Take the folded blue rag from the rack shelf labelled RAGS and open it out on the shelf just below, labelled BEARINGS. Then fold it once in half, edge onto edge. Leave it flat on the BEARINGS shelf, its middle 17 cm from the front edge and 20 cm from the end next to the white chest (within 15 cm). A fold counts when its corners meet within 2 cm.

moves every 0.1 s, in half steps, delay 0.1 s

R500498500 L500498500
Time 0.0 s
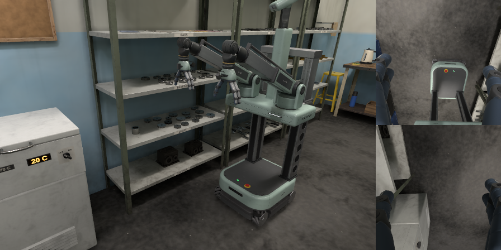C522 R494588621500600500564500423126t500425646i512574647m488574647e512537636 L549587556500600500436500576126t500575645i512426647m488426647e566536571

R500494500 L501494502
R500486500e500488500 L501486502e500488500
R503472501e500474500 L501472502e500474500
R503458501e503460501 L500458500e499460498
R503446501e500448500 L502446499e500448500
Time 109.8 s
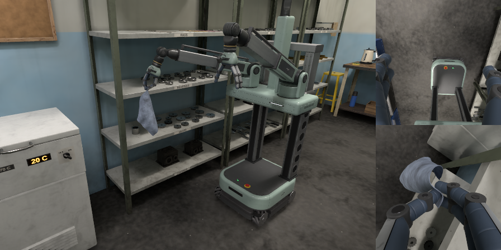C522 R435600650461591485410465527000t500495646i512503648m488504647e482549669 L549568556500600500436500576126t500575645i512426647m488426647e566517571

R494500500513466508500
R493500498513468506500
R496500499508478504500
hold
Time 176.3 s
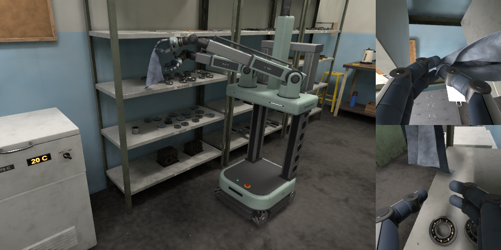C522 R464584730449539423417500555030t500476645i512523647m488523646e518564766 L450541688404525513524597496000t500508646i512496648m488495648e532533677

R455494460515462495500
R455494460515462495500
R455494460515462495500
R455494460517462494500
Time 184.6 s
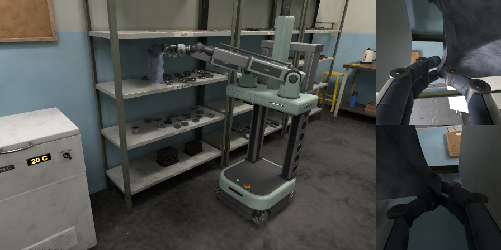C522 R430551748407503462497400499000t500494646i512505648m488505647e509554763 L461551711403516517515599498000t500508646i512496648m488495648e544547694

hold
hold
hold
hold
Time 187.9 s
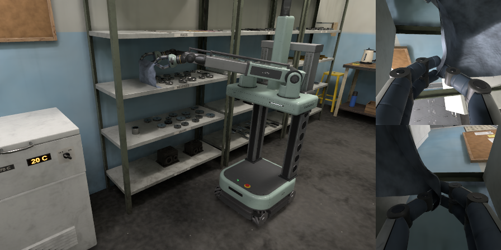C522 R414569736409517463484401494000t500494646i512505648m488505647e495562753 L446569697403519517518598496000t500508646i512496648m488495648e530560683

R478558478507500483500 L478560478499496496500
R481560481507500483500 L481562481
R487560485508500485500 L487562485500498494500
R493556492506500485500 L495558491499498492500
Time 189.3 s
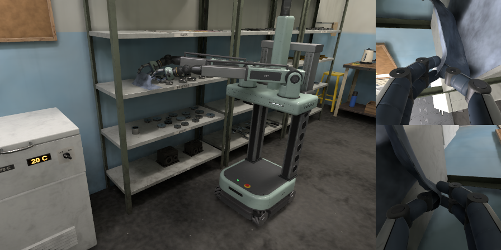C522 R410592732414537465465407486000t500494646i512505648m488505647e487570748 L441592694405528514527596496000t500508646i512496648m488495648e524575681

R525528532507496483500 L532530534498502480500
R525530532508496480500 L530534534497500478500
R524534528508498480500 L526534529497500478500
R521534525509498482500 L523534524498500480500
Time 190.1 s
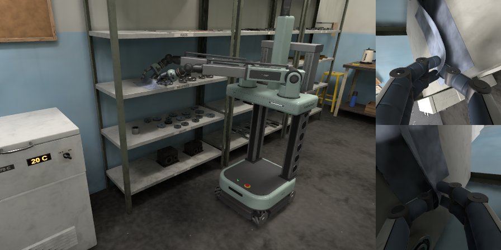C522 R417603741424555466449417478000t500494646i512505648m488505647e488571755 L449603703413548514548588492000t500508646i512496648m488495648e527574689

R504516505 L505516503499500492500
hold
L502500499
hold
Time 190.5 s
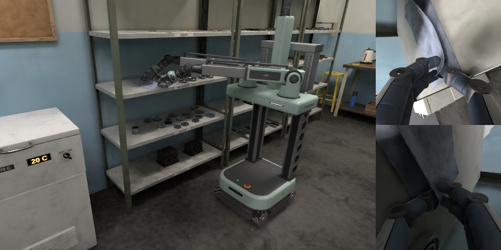C522 R418607742427560468445420476000t500494646i512505648m488505647e487571755 L450607704416553513552585492000t500508646i512496648m488495648e526575690

R501496497
Ri500488494 Li500513494
Rt500508495i500493496m500494496 L501496497t500491495i500507496m500507496
R501494497t500496498i500504498m500504498 L501494497t500502498i500496498m500496498
R502492499t500488499i500511499m500512499 Lt500510499i500488499m500488499
R502492499t500487501i500513500m500513500 L501492497t500512499i500487499m500487499
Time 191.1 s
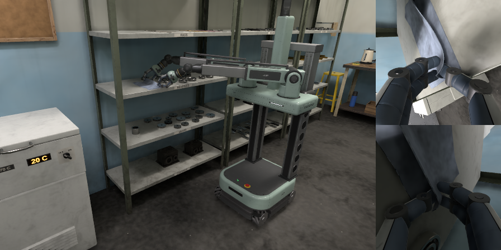C522 R418607742427560468445420476000t500493645i512507646m488506646e487571755 L450607704416553513552585492000t500508645i512494647m488494647e526575690

R502494499t500489501 Lt500510500i500488500m500488500
R502494499t500495500i500505500m500505500 L502492499i500495500m500495500
R502494499t500499500m500501500 L504494499
R504494501 Lt500500501
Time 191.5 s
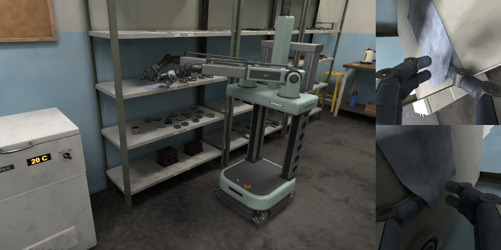C522 R418606742427560468445420475019t500481645i512518647m488518646e487571755 L450606704416553513552585492020t500519645i512482646m488482646e526574690

R508494504 L510496499
R511494509 L516496497
R518496515 L527496498
R523496520 L530496496
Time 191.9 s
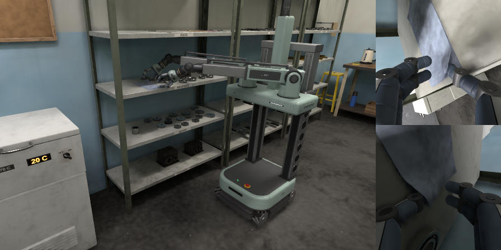C522 R419606743427560468445420475019t500481645i512518646m488518646e488570756 L452606704416553513552585492019t500519646i512482646m488482647e527574690

R526494521 L535494497
R525488519 L537490496
R526476515 L542480493
R529464512 L548468486
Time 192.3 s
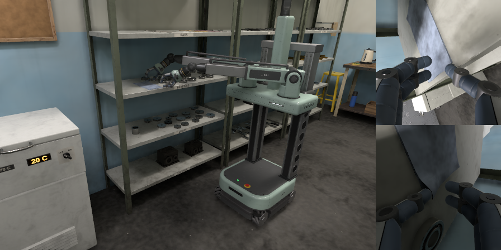C522 R423605747427560468445420476019t500481645i512518646m488518646e492570759 L458605703416553513552585492019t500518646i512482646m488482647e533573690

R530452509 L551458483
R529448505 L549456484
R521462501 L534468489
hold
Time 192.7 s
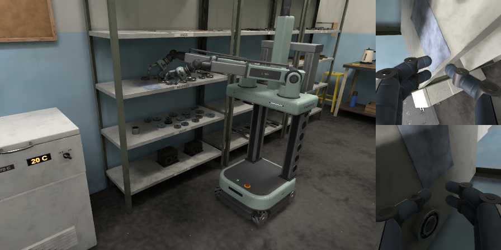C522 R428597749427560468445420476019t500481645i512518646m488518646e496564761 L467598701416553513552585491019t500518646i512482646m488482647e541568687

hold
hold
R524480471496506495500t500494500i500506500m500506500 L523486461505492496500t500506500i500494500m500494500
R547464443493514492500t500482500i500518500m500518500 L545474424512484492500t500518500i500482500m500483500
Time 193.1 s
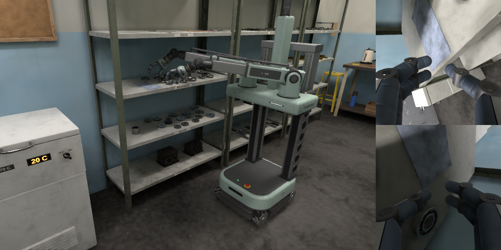C522 R429596749427560468445420476019t500481645i512518646m488518646e497562761 L468597701416553513552585492019t500519646i512482646m488482647e543567687

R565450422492518488500t500475500i500525500m500525500 L563466395515478489500t500525500i500475500m500475500
R568450417492520488500i500520500 L565466390517476488500
R566454418492520488500 L563468391515476489500
R563460414490520489500 L559470390515476489500
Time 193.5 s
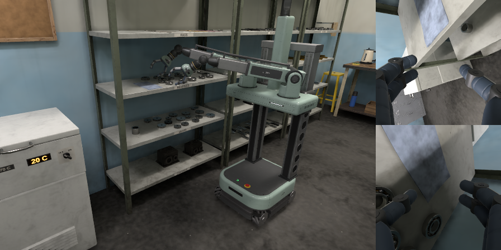C522 R440588736428564473437423486065t500458646i512540647m488540647e506555749 L478592683419558508558581506065t500542646i512460647m488460647e551561677

R562466413489520487500 L559470390515474489500
R559470411487520487500 L557472391518472490500
R558474407485520486500 L557474391520468489500
R560478405484522484500 L556474389522464489500
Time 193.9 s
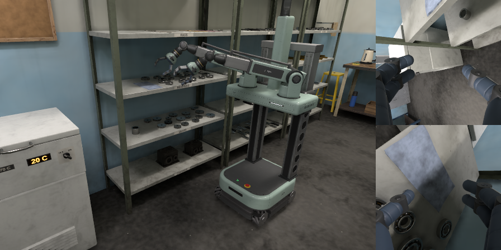C522 R450583721430568477431428499069t500456645i512542646m488543646e516549734 L488587664422562501561576524070t500544646i512457646m488457647e560555664

R558482401482522483500 L557476385522462489500
R560484399482522483500 L557476383522460489500
R560486399482522485500 L556476381522462489500
R559488397482522485500 L556476381522462489500
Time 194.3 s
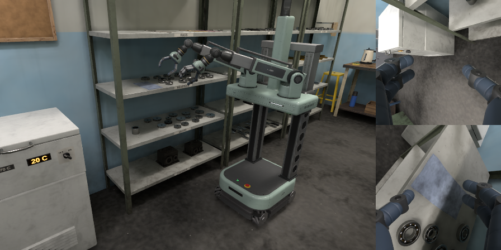C522 R461580704434572479425436517069t500456645i512542646m488543646e524545719 L498583644427568492557567548070t500544646i512457646m488457647e566550652

R559488397482522485500 L556476381520462491500
R555490402484520484500 L554478388520464491500
R539492433488514489500 L538484422513474494500
L519490460
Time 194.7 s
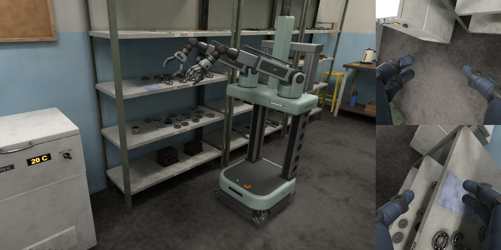C522 R471578686438576480423445533069t500456645i512542646m488543646e531542705 L508580623433573486548556567070t500544646i512457646m488457647e571544638

R506498492 L505496490501496497500
hold
hold
hold
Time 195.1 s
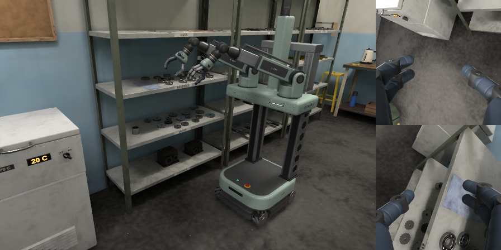C522 R472578684439576480423447535069t500456645i512542646m488543646e532541702 L509579620435574485546555570070t500544646i512457646m488457647e572542635

hold
R498500501 L498500501
R499500503
L498500501
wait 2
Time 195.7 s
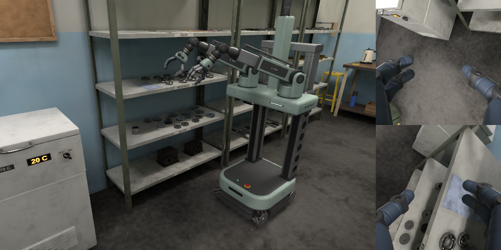C522 R472578684439576480423447535069t500456645i512542646m488543646e532541702 L509579620435574485546555570070t500544646i512457646m488457647e572542635

hold
hold
hold
hold
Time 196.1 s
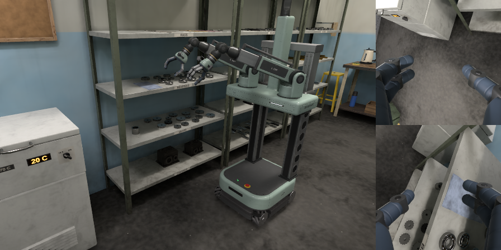C522 R472578684439576480423447535069t500456645i512542646m488543646e532541702 L509579620435574485546555570070t500544646i512457646m488457647e572542635

hold
hold
hold
hold
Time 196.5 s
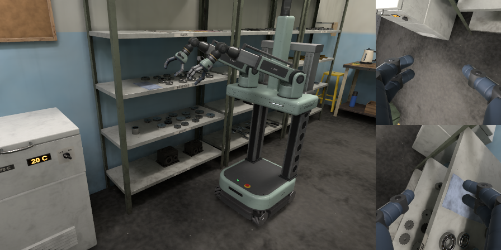C522 R472578684439576480423447535069t500456645i512542646m488543646e532541702 L509579620435574485546555570070t500544646i512457646m488457647e572542635

done
